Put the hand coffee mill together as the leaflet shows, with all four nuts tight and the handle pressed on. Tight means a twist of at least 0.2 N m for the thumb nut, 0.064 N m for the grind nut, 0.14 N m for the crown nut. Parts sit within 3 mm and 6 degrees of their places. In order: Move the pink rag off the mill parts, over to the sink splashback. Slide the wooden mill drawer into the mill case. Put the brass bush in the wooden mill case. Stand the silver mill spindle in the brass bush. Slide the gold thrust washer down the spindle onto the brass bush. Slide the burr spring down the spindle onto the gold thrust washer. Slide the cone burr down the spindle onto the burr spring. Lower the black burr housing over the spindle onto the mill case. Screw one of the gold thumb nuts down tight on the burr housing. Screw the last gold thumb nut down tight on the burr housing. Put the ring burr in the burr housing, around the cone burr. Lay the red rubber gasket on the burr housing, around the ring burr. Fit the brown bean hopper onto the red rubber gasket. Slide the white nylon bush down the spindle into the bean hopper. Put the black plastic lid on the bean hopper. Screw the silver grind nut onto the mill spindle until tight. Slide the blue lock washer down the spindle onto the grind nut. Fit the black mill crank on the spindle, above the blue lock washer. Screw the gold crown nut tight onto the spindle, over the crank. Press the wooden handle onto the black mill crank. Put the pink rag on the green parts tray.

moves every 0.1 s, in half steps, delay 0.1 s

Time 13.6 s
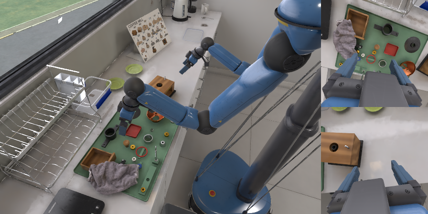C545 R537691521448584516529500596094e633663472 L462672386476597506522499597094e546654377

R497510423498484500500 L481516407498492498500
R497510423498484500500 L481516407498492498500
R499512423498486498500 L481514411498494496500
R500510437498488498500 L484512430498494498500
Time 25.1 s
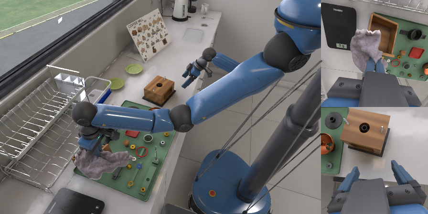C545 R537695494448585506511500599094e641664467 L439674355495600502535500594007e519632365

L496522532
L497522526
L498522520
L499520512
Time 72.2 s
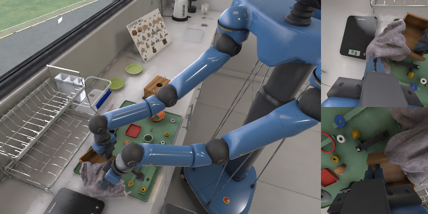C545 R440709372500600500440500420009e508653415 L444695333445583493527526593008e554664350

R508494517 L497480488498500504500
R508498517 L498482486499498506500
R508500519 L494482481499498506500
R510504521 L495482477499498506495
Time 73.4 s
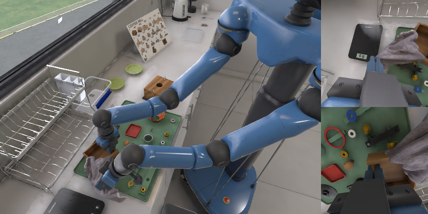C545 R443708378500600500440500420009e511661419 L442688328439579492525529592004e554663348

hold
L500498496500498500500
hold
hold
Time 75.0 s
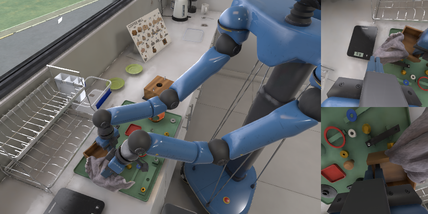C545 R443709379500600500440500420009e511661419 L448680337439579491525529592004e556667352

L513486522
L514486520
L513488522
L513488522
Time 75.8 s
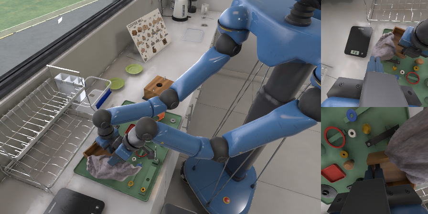C545 R443709379500600500440500420009e511661419 L454675347439579491525529592004e558670357

L513492522
L513492522
L512492520
L508494513
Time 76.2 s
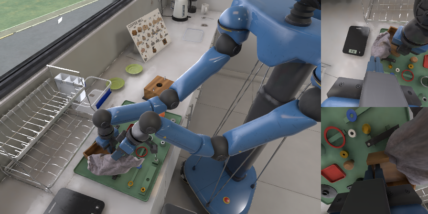C545 R443709379500600500440500420009e511661419 L456674351439579491525529592004e559671359

hold
L502498502
hold
hold
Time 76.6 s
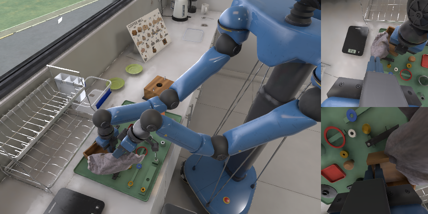C545 R443709379500600500440500420009e511661419 L457673352439579491525529592004e559671360

hold
hold
hold
hold
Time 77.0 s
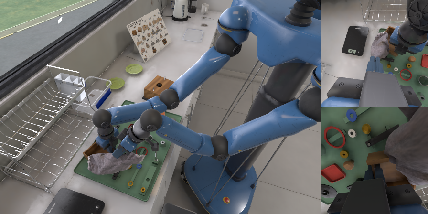C545 R443709379500600500440500420009e511661419 L457673352439579491525529592004e559671360

hold
R500492500 L500492500
R500478500e500482500 L500480500e498480500
R500462500e500464500 L502464500e500464500
R502454500e500456500 L502454500e500456500
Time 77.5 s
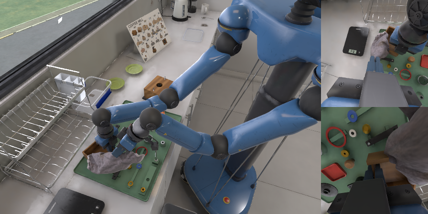C545 R442705379500600500440500420009e511660419 L456670352439579491525529592004e558670360

R504458502e500460500 L504456500e500458500
R502466502e502464500 L502464500e502464500
R500482500
L500496500
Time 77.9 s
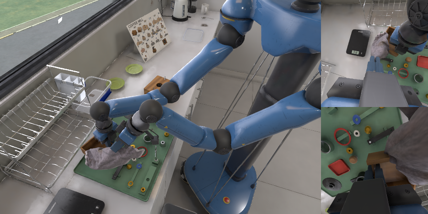C545 R443697379500600500440500420009e511651419 L457662352439579491525529592004e559661360

hold
hold
hold
hold
hold
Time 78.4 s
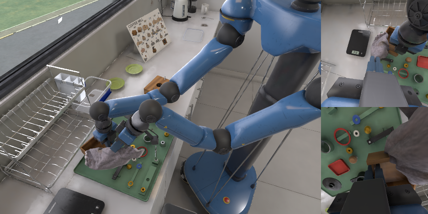C545 R443697379500600500440500420009e511650419 L457662352439579491525529592004e559660360

hold
L502498500
L506494499
L510490499
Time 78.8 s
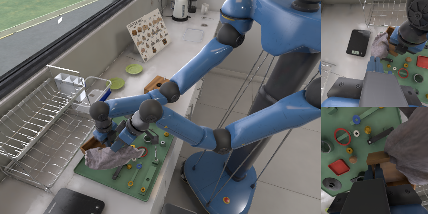C545 R443697379500600500440500420009e511650419 L457662352439579491525529592004e559660360

L512488497
L512488497
L512488497
L512486497
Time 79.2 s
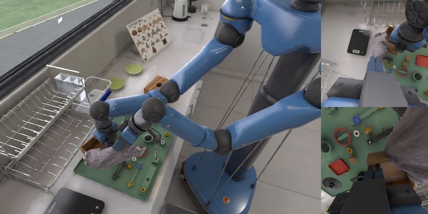C545 R443697379500600500440500420009e511650419 L459659352439579491525529592004e559661360

L512486497
L512486497
L515488496
L515488496
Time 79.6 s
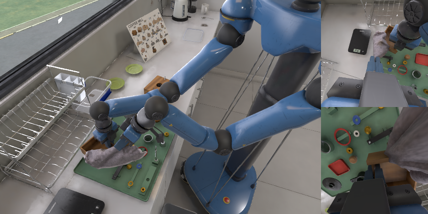C545 R443697379500600500440500420009e511650419 L461657351439579492525529592004e559661359

L513486495
L510486497
L508488499
hold
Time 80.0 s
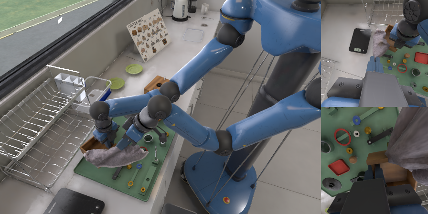C545 R443697378500600500440500420009e511650419 L464655350439579492525529592004e560661359

hold
hold
hold
hold
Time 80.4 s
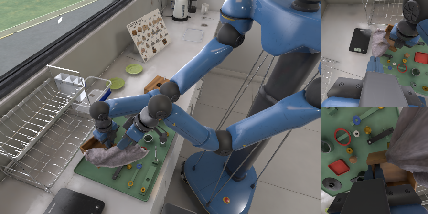C545 R443697378500600500440500420009e511650419 L464655350439579492525529592004e560662359

hold
hold
hold
hold
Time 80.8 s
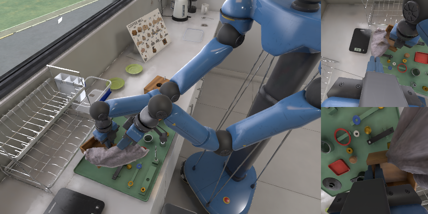C545 R443697379500600500440500420009e511650419 L464655350439579492525529592004e560661359

hold
hold
hold
hold
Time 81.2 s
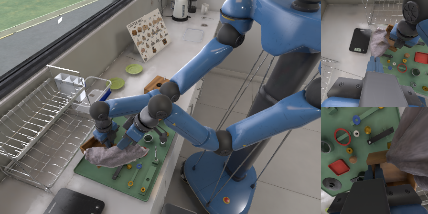C545 R443697379500600500440500420009e511650419 L464655350439579492525529592004e560661359

hold
hold
hold
hold
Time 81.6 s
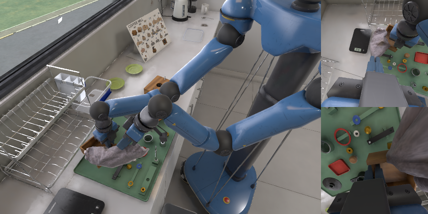C545 R443697379500600500440500420009e511650419 L464655350439579492525529592004e560661359

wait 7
L506496499
L508494499
L508492499
L510490497
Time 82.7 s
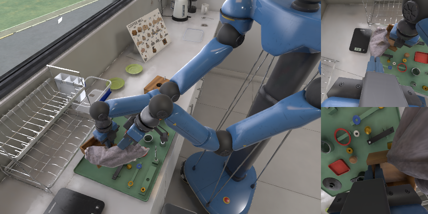C545 R443697379500600500440500420009e511650419 L465655350439579492525529592004e560662359

L512488497
L512488497
L512488497
L513488495
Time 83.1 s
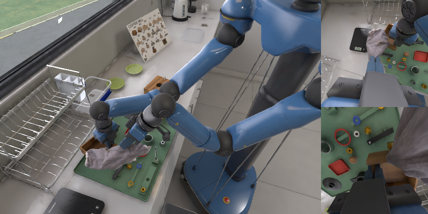C545 R443697378500600500440500420009e511650419 L467653350439579492525529592004e560662359

L513486495
L512486497
L512486497
L511488495
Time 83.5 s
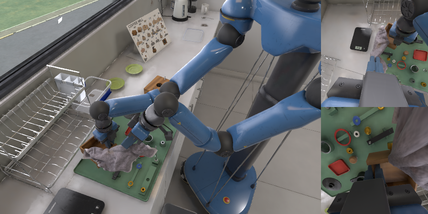C545 R443697378500600499440500420009e511650419 L469652350439579492525529592004e561662358

L509488495
L508490497
hold
L504494498
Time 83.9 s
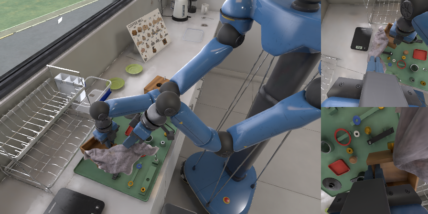C545 R443697378500600500440500420009e511650419 L470651349439579492525529592004e561662358

hold
hold
hold
hold
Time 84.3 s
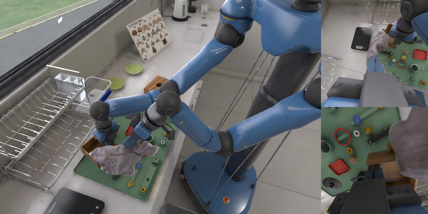C545 R443698379500600500440501420009e511650419 L470650349439579491525529592004e560662358

hold
hold
hold
hold
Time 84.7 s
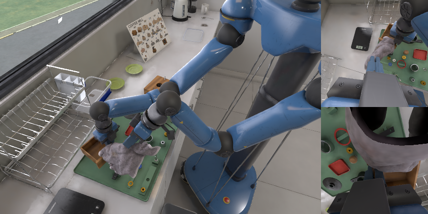C545 R443697379500600500440501420009e511650419 L470650349439579491525529592004e560662358

hold
hold
hold
hold
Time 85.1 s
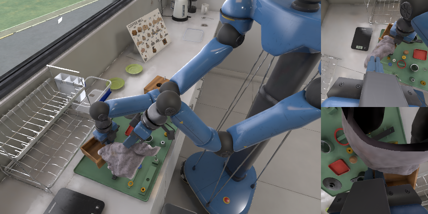C545 R443697379500600500440500420009e511650419 L470650349439579491525529592004e560662358

hold
hold
hold
hold
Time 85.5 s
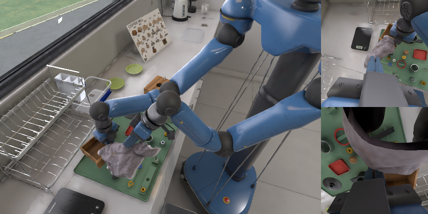C545 R443697379500600500440500420009e511650419 L470650349439579491525529592004e560662358

hold
hold
hold
hold
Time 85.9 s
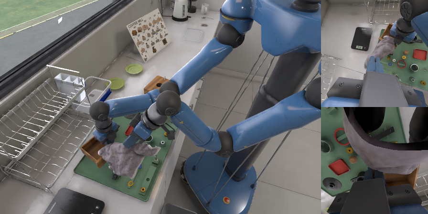C545 R443697379500600500440500420009e511650419 L470650349439579491525529592004e560662358

hold
hold
hold
hold
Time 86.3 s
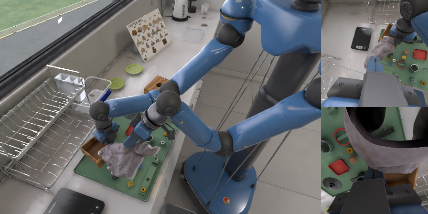C545 R443697379500600500440500420009e511650419 L470650349439579491525529592004e560662358

hold
hold
hold
hold
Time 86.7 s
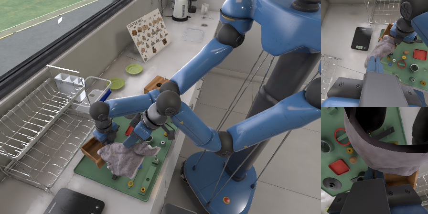C545 R443697379500600500440500420009e511650419 L470650349439579491525529592004e560662358

hold
hold
hold
hold
hold
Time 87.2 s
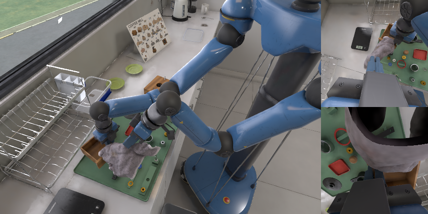C545 R443697379500600500440500420009e511650419 L470650349439579491525529592004e560662358

hold
hold
hold
hold
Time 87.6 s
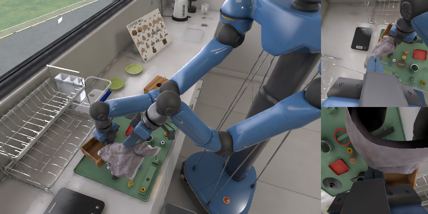C545 R443697379500600500440500420009e511650419 L470650349439579491525529592004e560662358

hold
hold
hold
hold
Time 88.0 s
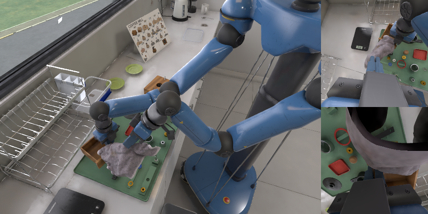C545 R443697379500600500440500420009e511650419 L470650349439579491525529592004e560662358

hold
hold
hold
hold
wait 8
